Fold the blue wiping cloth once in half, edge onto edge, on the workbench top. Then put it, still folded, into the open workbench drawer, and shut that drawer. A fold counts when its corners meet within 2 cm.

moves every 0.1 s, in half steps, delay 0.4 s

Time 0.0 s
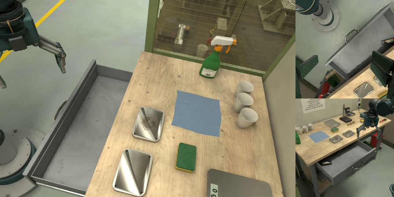C551 R418627373500600500586500552164e288468400

hold
R500506500
R500520500e502518500
R500536500e500536500
R500544500e500544500
R500542500e500542500
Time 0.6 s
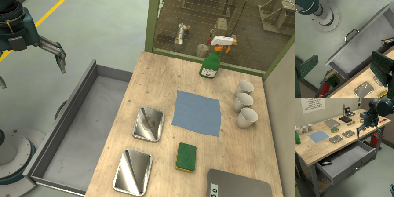C551 R418628373500600500585500552164e289468400

R500536500e496540501
R500522500e494530501
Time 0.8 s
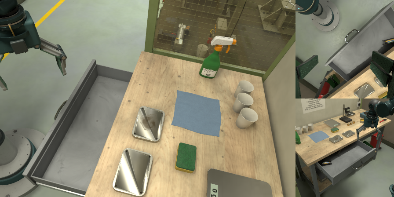C551 R418632373500600500585500552164e289471400

hold
hold
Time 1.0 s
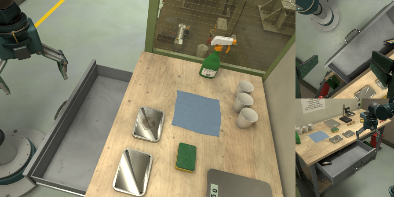C551 R418636373500600500585500552164e289474400

hold
hold
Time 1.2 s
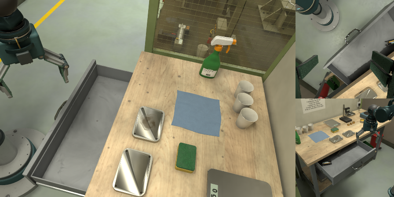C551 R418640373500600500585500552164e288480400

hold
R520500503500498500460
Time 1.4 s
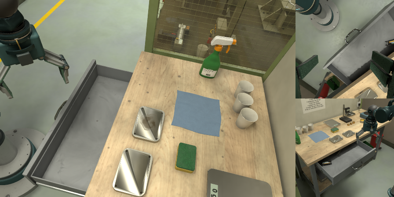C551 R418640373500600500585500552164e288480400

R543502509500494500460
R575506514500490500460
R598508518500486500500
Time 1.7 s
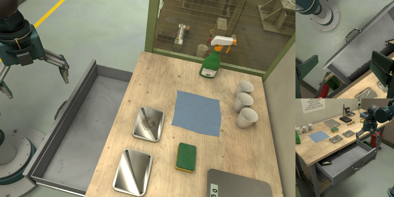C551 R418640373500600500585500552164e288480400

R618508521500484500460
R624506522500484498460
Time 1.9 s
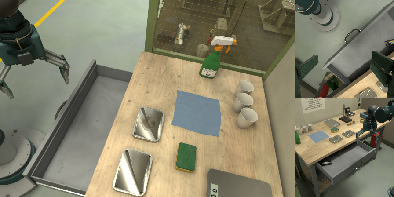C551 R420640373500600500585500552164e290480400

R626504524503484496460
R624504526503482496460
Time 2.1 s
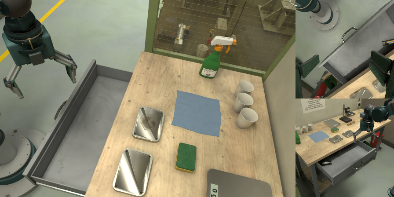C551 R428640374500600500583500556150e297480398

R624504526501482496460
R624508526501484496460
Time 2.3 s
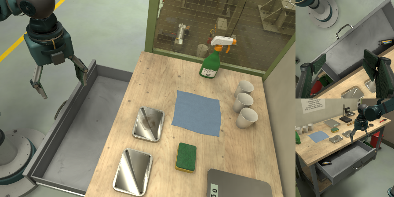C551 R444641377498600499578502562124e316483396

R624506524501484496460
R624506526501482494460
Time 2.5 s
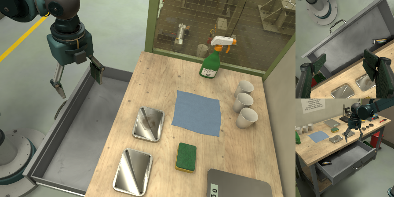C551 R455642379498600500575502566124e322484396

R624506526501482494460
R624506522501484496460
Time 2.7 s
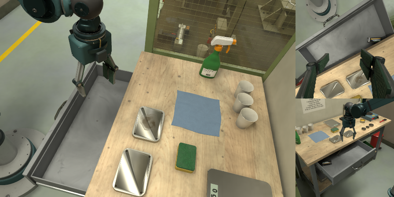C551 R472642383498600499569502572086e340490396

R626508524501484496500
R626508524501482494500
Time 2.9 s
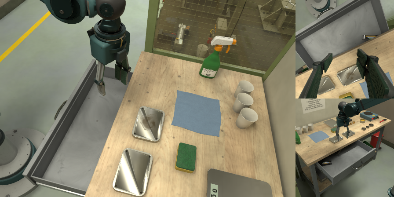C551 R483643385498600499566502575084e346492396

R624508524501482494500
R624508524501484494500
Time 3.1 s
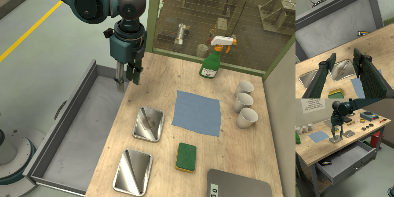C551 R500644388498600499559502581038e362500396

R624506526501484494500
R623506528501482494500
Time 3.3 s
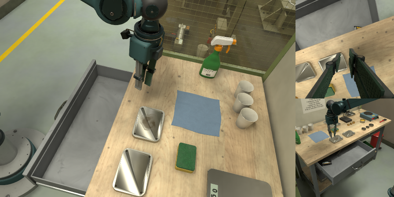C551 R511645390497600499555502583030e367504397

R616512524501484494500
R608518519501486494500
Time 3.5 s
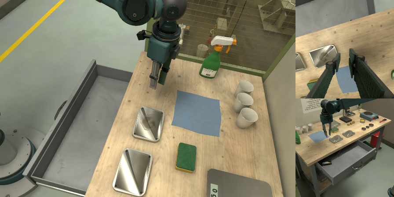C551 R525646393497600499549502587030e378511398

R601526514501486492500
R593536513501488492500
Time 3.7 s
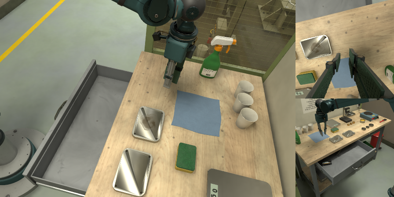C551 R538646396497600499544502590030e388520399

R579536511501490494500
R559530509501492494500
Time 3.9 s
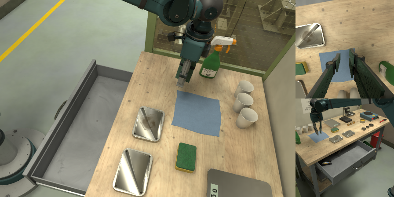C551 R552647399497600499538502593030e398531400

R536518506
R514506502
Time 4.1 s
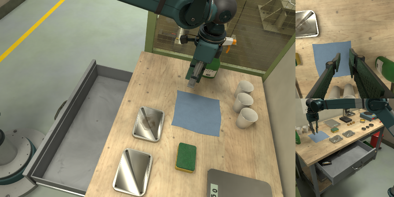C551 R563650400497600500533501595030e407542400

hold
hold
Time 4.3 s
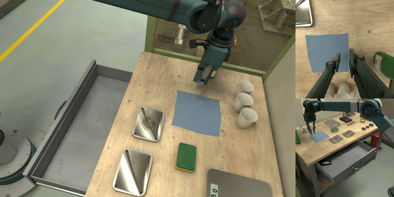C551 R572655402497600500529501596030e415553401

hold
R500514500
